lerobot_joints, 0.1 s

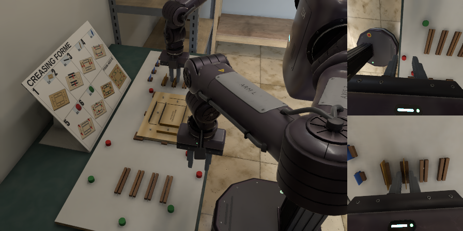R joints 91 39 -114 88 -67 2 49, 508 -218 40, 0 0 -100, -100 0 0, 15. L joints 118 72 -125 134 -79 0 59, 334 277 137, 0 0 -100, 100 0 0, 32. Torso joints 778. Base. Camera 295 738 733, 16 -72 -68, -98 -22 0
{"right_j1.pos": 91.4, "right_j2.pos": 39.2, "right_j3.pos": -113.9, "right_j4.pos": 88.4, "right_j5.pos": -67.0, "right_j6.pos": 1.8, "right_j7.pos": 49.3, "right_grip.pos": 14, "left_j1.pos": 118.2, "left_j2.pos": 72.4, "left_j3.pos": -125.0, "left_j4.pos": 134.2, "left_j5.pos": -78.6, "left_j6.pos": 0.1, "left_j7.pos": 59.3, "left_grip.pos": 29, "t1.pos": 777.6, "forward.pos": 0.0, "left.pos": 0.0, "turn_left.pos": 0.0}

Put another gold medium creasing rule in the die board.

{"right_j1.pos": 91.4, "right_j2.pos": 39.2, "right_j3.pos": -113.9, "right_j4.pos": 88.3, "right_j5.pos": -67.0, "right_j6.pos": 1.9, "right_j7.pos": 49.3, "right_grip.pos": 0, "left_j1.pos": 118.2, "left_j2.pos": 72.4, "left_j3.pos": -125.1, "left_j4.pos": 134.2, "left_j5.pos": -78.6, "left_j6.pos": 0.1, "left_j7.pos": 59.3, "left_grip.pos": 29, "t1.pos": 777.6, "forward.pos": 0.0, "left.pos": -0.1, "turn_left.pos": 0.0}
